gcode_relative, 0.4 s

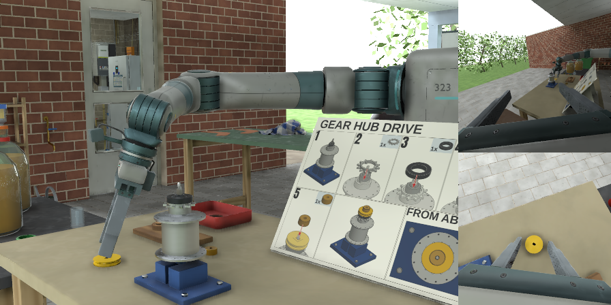R 693 -550 38, 24 -25 -94, -71 -70 0, 70. L 652 355 302, 35 -93 -10, -93 -35 4, 128. Base. Camera 1398 176 333, -84 -53 -12, -53 85 -1

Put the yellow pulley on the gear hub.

T1 G91 G1 X-0.6 Y0.1 Z-13.8
